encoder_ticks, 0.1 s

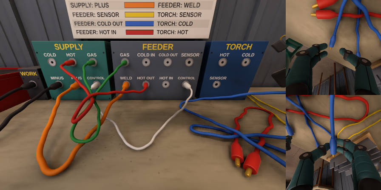R joints 117 84 -116 103 105 -80 76, 421 -398 119, -14 -16 -98, 74 -67 1, 12, tips 0 -15 145, 12 14 146, -12 14 146. L joints 114 -7 -85 63 109 -72 -146, 292 -272 68, -14 -11 -99, 57 -82 1, 31, tips 0 25 146, 12 -23 147, -12 -23 147. Torso joints 471. Base. Head 0 23. Camera 200 0 209, 92 0 -39, 0 -100 0
3377,3004,730,3220,3240,1139,2918,12,0,-15,145,12,14,146,-12,14,146,3346,1964,1081,2760,3284,1228,387,31,0,25,146,12,-23,147,-12,-23,147,471,0,0,2048,2049,2307

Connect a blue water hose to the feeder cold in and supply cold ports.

3377,3005,730,3220,3240,1140,2918,0,0,16,127,12,-12,133,-12,-12,133,3357,1942,1075,2738,3280,1209,374,31,0,25,146,12,-23,147,-12,-23,147,471,0,0,2048,2049,2307
